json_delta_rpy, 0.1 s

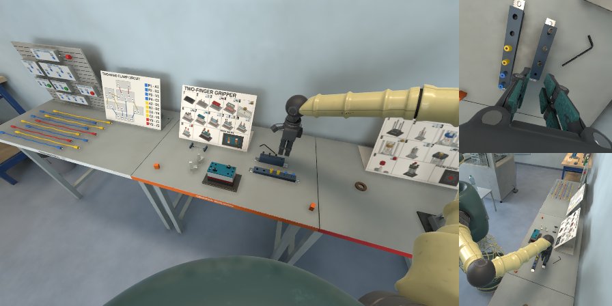R 714 -336 110, 0 -1 -100, 92 -39 0, 28. Base. Head -6 45. Camera 131 -10 706, 70 -7 -71, -11 -99 0

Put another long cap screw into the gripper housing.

{"arm": {"position": {"x": 0.7, "y": 2.4, "z": -5.7}, "grip": 0.18}}
